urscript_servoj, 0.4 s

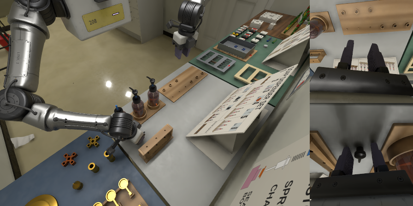R joints 52 42 -73 88 76 -72 120, 517 -211 22, -5 26 -97, -98 -20 0, 39. L joints 94 43 -101 118 93 -82 59, 434 165 231, -8 -1 -100, 26 96 -3, 32. Torso joints 381. Base. Camera 789 -329 608, -47 41 -78, 69 73 -3
servoj([0.9080, 0.7266, -1.2813, 1.5405, 1.3221, -1.2481, 2.0929]) # right
rq_move(149) # right
servoj([1.6390, 0.7520, -1.7631, 2.0603, 1.6302, -1.4355, 1.0253]) # left
rq_move(168) # left
set_torso([0.381])
set_base([0.000, 0.000, 0.0000])

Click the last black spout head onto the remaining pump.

servoj([0.9047, 0.7295, -1.2789, 1.5445, 1.3214, -1.2411, 2.0914]) # right
rq_move(249) # right
set_base([0.000, 0.000, -0.0001])
